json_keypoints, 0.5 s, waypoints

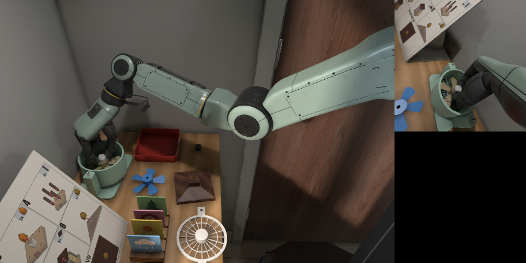R 765 -163 834, 4 2 -100, 78 62 4, 7, tips 21 38 149, 21 73 150, 9 54 75, -14 51 68. Base. Camera 468 411 1426, 3 -76 -65, -100 -4 0
{"arm": {"points": [760.7, -165.7, 953.9, 754.5, -171.0, 833.5, 775.4, -154.5, 834.6], "thumb": [21.0, 37.7, 148.7], "index": [21.1, 73.1, 150.3], "middle": [8.6, 53.9, 75.4], "ring": [-13.5, 51.3, 67.8]}, "base": [0.0, 0.0, 0.000]}

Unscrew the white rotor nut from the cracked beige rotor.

{"arm": {"points": [760.6, -167.4, 955.5, 757.9, -170.3, 835.2, 770.4, -154.7, 836.1], "thumb": [21.7, 49.1, 145.6], "index": [22.7, 61.6, 146.8], "middle": [8.5, 54.0, 75.2], "ring": [-13.5, 50.9, 68.0]}, "base": [0.0, 0.0, 0.001]}
